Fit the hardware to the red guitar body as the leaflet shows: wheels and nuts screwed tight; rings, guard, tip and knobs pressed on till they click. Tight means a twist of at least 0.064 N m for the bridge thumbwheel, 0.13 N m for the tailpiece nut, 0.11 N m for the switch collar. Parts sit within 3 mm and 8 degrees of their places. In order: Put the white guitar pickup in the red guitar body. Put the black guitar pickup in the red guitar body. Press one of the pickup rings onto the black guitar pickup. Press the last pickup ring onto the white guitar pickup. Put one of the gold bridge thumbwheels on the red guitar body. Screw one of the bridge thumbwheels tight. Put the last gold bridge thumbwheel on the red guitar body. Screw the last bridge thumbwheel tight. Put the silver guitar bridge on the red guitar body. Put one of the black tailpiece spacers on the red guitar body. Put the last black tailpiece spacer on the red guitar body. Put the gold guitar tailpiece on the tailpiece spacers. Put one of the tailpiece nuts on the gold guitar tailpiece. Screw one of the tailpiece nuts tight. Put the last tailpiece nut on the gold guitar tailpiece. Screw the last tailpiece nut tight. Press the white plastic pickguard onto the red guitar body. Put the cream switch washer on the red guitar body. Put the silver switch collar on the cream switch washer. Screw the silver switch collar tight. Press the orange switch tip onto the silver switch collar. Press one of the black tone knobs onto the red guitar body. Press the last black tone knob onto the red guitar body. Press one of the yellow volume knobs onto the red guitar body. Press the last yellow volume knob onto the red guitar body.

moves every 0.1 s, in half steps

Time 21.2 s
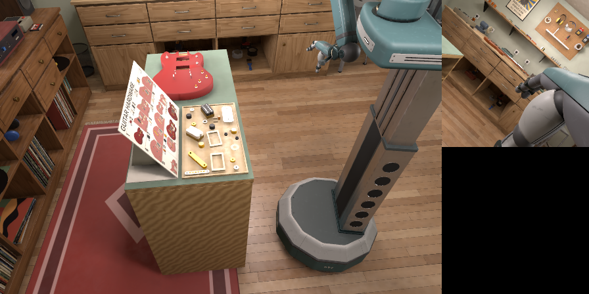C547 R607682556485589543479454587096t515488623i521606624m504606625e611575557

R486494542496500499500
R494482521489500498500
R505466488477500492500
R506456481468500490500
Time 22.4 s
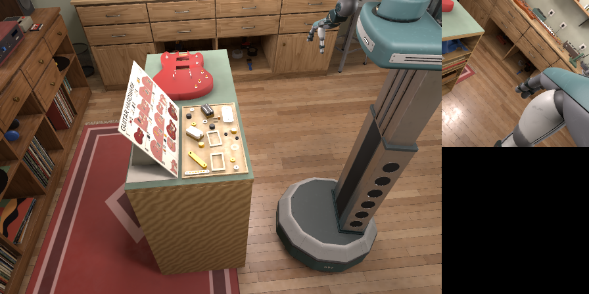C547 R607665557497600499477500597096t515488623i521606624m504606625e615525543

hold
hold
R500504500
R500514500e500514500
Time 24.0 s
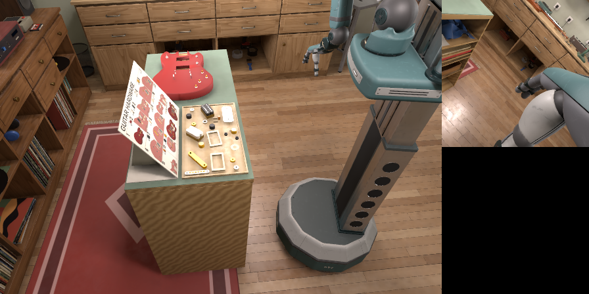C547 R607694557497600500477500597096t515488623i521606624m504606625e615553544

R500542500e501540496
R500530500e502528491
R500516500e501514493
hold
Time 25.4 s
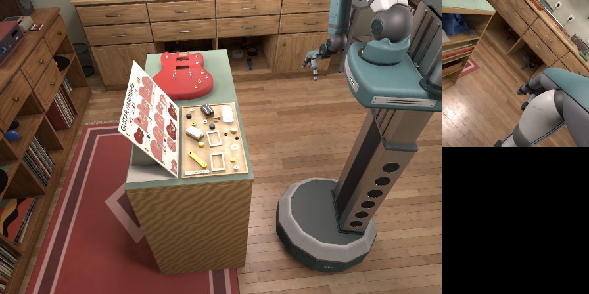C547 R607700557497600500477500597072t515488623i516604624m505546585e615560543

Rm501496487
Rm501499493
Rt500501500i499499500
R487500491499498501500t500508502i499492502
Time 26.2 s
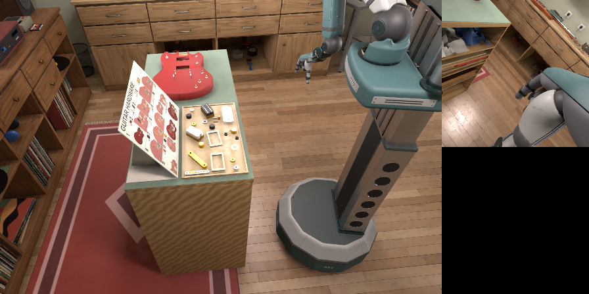C547 R594700549493600498466500594056t515498625i515595626m507544574e606561540

R403504440496476510500t500499500i500501500m499500500
R401504439496476510500t500503500i500498500m499500500
R401504439496476510500t500507500i500494500m500500498
R401504439493478510500t500513501i501487501
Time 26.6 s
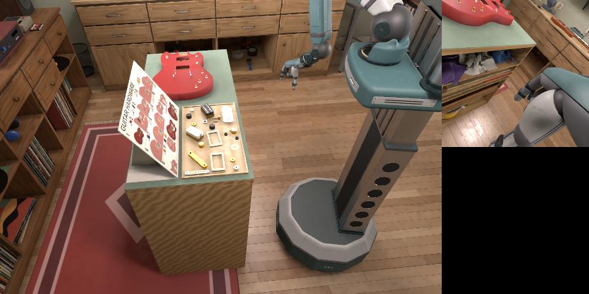C547 R575701537487599493451500587047t515504626i515588627m506544572e590563532

R400504437493478510500t500494499i500506499m500500501
R400504437493478510500t500497499i500504499m500500502
R400504437493480510500t500490498i500510498m500500503
R400504437493482510500t500501500i500498500m501500500
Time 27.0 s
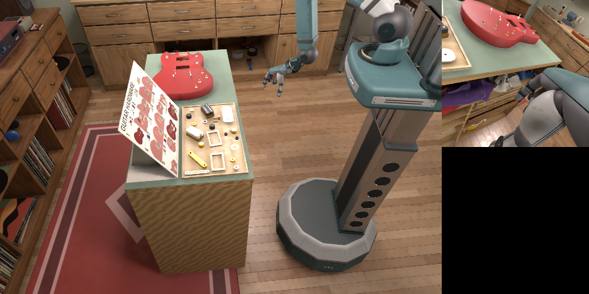C547 R555702525483598487439500579053t515501625i515593626m506544574e577563519

R403504437492484509500t500496499i500504499m500500501
R401504439492484509500
R401504439492486509500
R403504437492488509500
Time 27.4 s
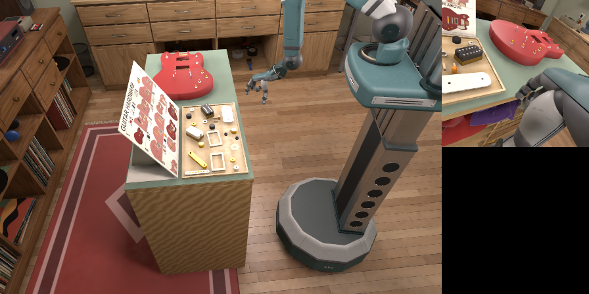C547 R535703513479596479431500572056t515498624i515595625m506544574e568565507

R403504437492488509500
R403504437492490509500
R404504439491492510500
R404504439491494510500
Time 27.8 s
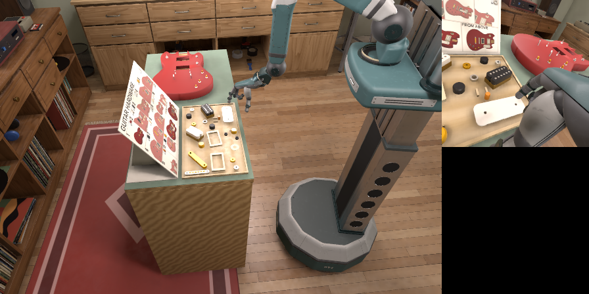C547 R515703500475593472426500567057t515498624i515595625m506544574e562568496

R406504440491494510500
R406504440491494510500
R406504440489496509500
R406506440489496509500
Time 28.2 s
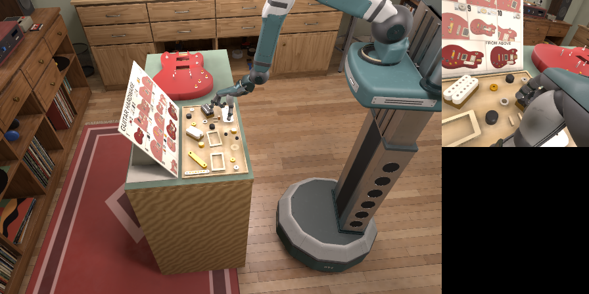C547 R497704489471589466424500565057t515498624i515595625m506544574e557573488

R406504440489498509500
R409504443491498510500
R414504448491498510500
R432504459492500509500
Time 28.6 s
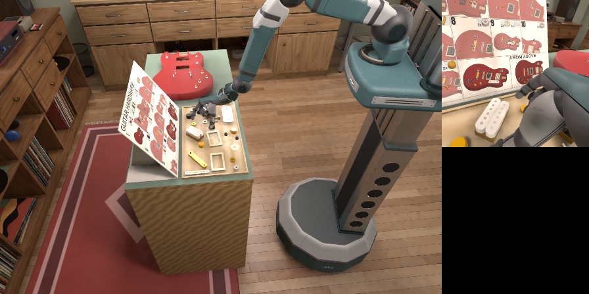C547 R476705476466584458423500563057t515498624i515595625m506544574e554581480

R451502471493500505500
R474500484496500504500
hold
R500500500
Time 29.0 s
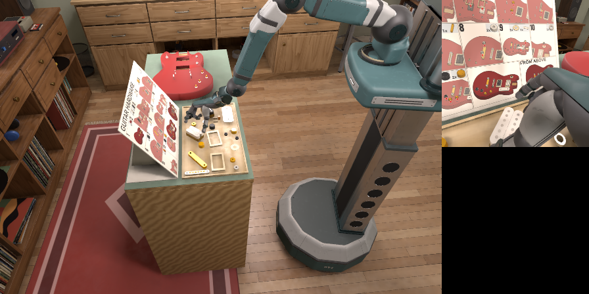C547 R471705473464582456423500564057t515498624i515595625m506544574e552585478

R500500503500500500500
hold
R500500500
R497512500
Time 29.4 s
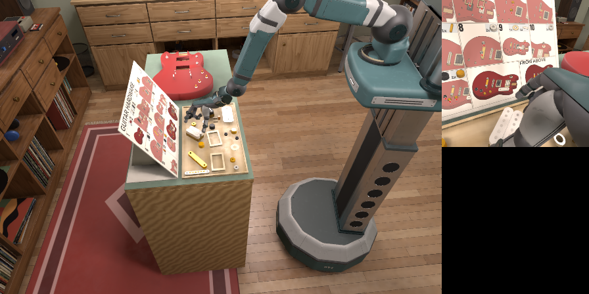C547 R471706473464582456423500564057t515498624i515595625m506544574e552585478

R494528503
R494538503
R497536503
R499524501
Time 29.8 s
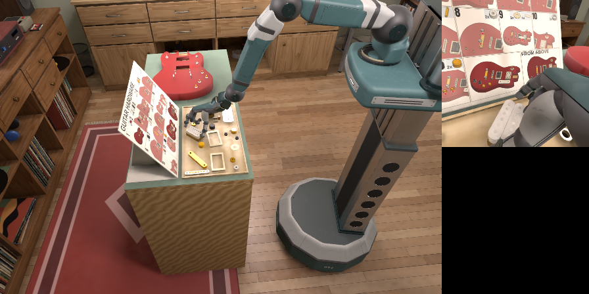C547 R470713473464582456423500564057t515498624i515595625m506544574e551591478

R501510501
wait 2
Rt500502500i500498500
Rt500506500i500494500
hold
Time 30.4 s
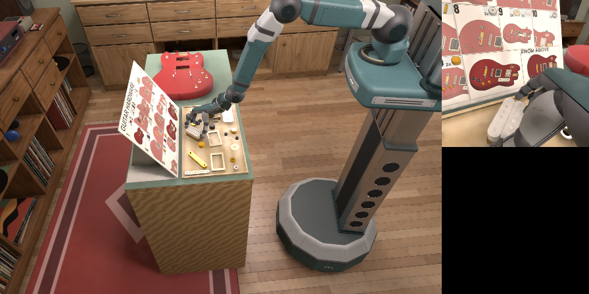C547 R470713473464582456423500564051t515502624i515592625m506544574e551592479

Rt500505500i500494500
Rt500505500i500494500
Rt500505500i500494500
Rt500501500i500499500
Rt500503500i500497500m500500499
Rm500500498
Rm500500497
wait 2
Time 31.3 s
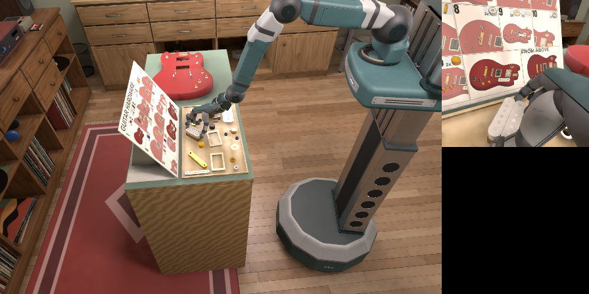C547 R470713473464582456423500564046t515505624i515587625m506544572e551592478

R499498499508492494500
R496498499518482487500
R494496497523476484500
R497496497523476484500
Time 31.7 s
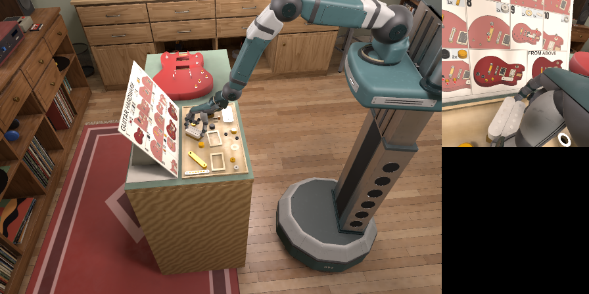C547 R470713473472588461418500557045t515505624i515587625m506544571e551591478

R497498497522474485500
R497498497522474488500
R496498496522472491500
R496498496522472491500
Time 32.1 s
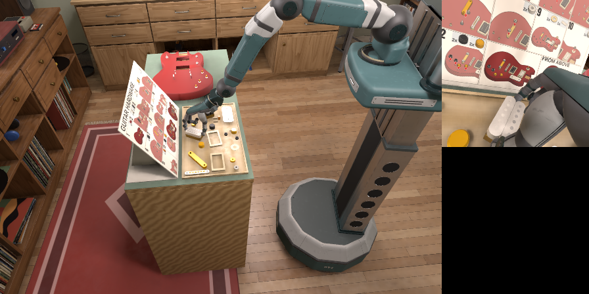C547 R470713473488596474408500539045t515505624i515587625m506544571e551590477

R497498497521472492500
R498498496522472493500
R498498496521470495500
R498500496522470496500
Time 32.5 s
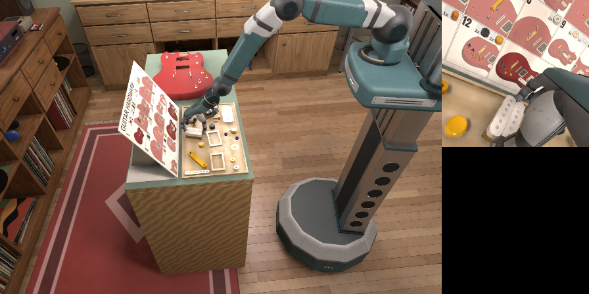C547 R470713473497599487402500519045t515505624i515587625m506544571e551590477

R498500496521470498500
R498500496521470498500
R500500494520470499500
R501500496521470501500
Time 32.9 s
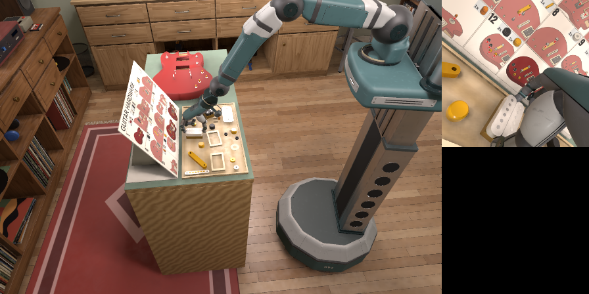C547 R470713473500600503400500497045t515505624i515587625m506544571e551590475

R501500496520470502500
R501500496521470503500
R501500496521470503500
R503500497521472506500
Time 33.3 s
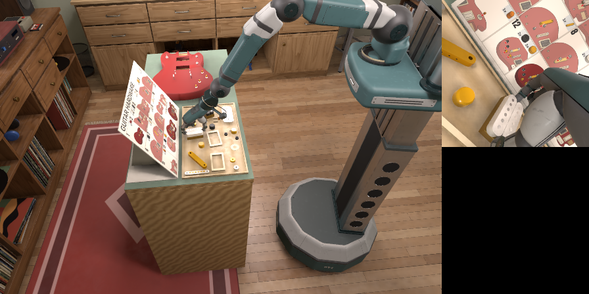C547 R470713473496598518403500476045t515505624i515587625m506544571e551590474

R503500497520472508500
R504500496522472509500
R504502496522472509500
R504502496523472510500
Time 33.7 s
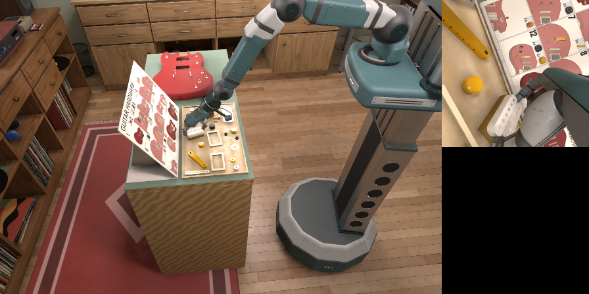C547 R470713472485594531410500457045t515505624i515587625m506544571e551589473

R504502496522474512500
R504502498520476513500
R503502500514484508500
R503500500506494503500
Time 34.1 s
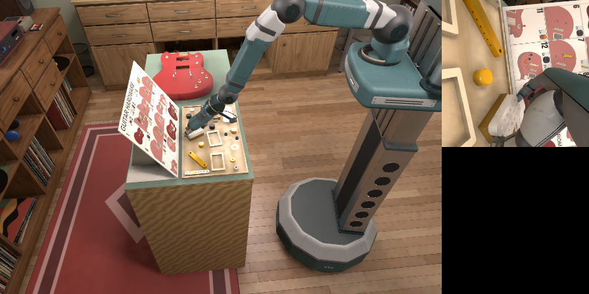C547 R470713472473588540417500444045t515505624i515587625m506544571e551590472

R500500500
hold
hold
Rt499505500i501495500m500500499
Rt499509500i501492500m500500497
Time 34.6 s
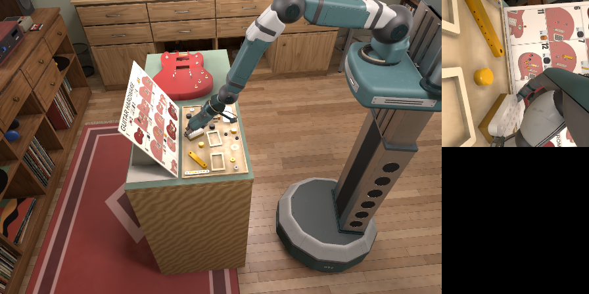C547 R470713472472587540418500443045t515505624i515586625m506544571e551590472

Ri500491500
Rt500510500i500491500m500500497
Rm500500497
Ri501491500m500500497
R500494500m500500497
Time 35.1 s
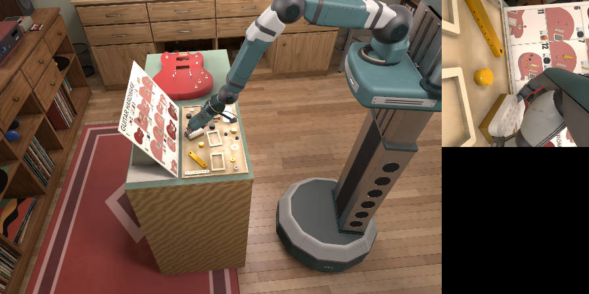C547 R470713472472587540418500443044t515505624i515586625m506544566e551590472

R500474500
R500450500m500501498
R501426501
R500416500
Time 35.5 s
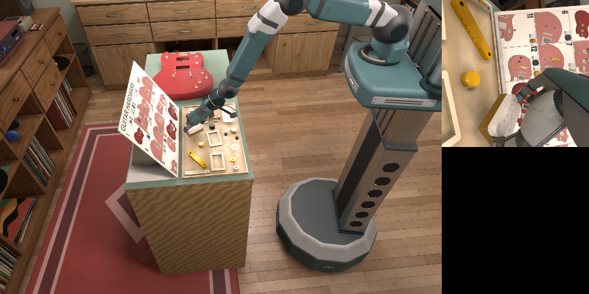C547 R470704472472587540418500443045t515505624i516586625m506544564e553582472

R499428501
R499450501
R501476501
R500490500
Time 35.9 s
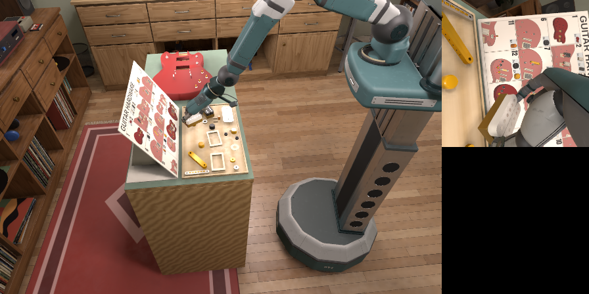C547 R470693472472587540418500443045t515505624i516586625m506545563e557573472

hold
hold
B500500496
B500500483
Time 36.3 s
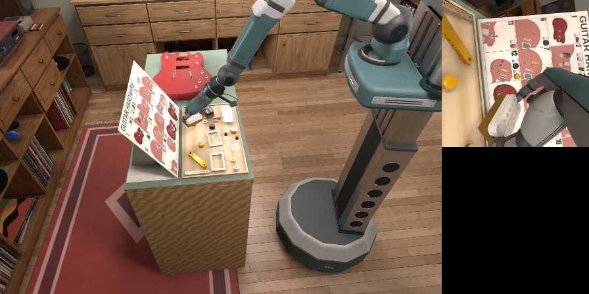C547 R470693472472587540418500443045t515505624i516586625m506545563e557573472

B500500465
R500500506t502510500i500491500m500500499 B500500448
B500500437
R500498503 B500500432
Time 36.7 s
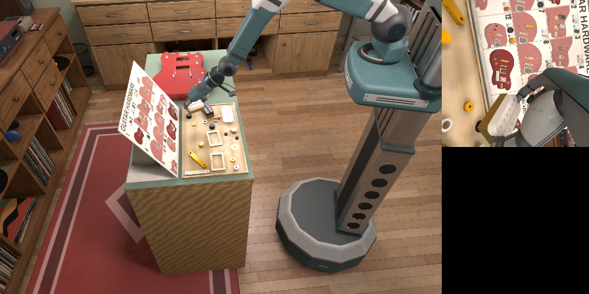C547 R472693497478587544411500454045t516506624i515586625m506545563e557573485

R500498500 B500500433
B500500440
B500500453
Rt499509500 B500500470
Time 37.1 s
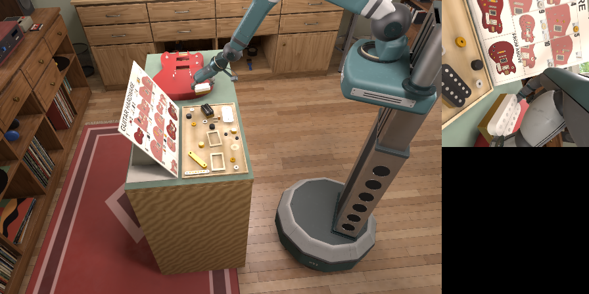C547 R478693527486587547405500470045t516506624i515586625m506545563e561573500

R500498497 B501500487
R500498494 B503500492
R500500497 B507500487
B513500476
